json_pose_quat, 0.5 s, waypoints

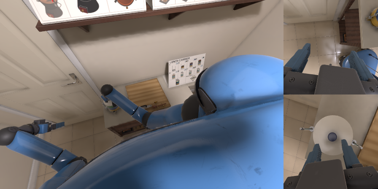R 549 17 209, 32 10 -94, 27 -96 -1, 51. L 503 394 278, 37 -20 -91, -48 -88 0, 94. Base. Camera 89 -32 935, 43 -25 -87, -49 -87 0
{"right": {"position": [0.549, 0.017, 0.209], "rotation": [0.028, -0.977, -0.133, -0.166], "gripper": 0.051}, "left": {"position": [0.503, 0.394, 0.278], "rotation": [0.054, 0.946, -0.241, 0.211], "gripper": 0.094}, "base": [0.000, 0.000, 0.000]}

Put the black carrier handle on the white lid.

{"right": {"position": [0.462, -0.091, 0.202], "rotation": [0.008, -0.987, -0.025, -0.156], "gripper": 0.094}, "left": {"position": [0.502, 0.394, 0.278]}}
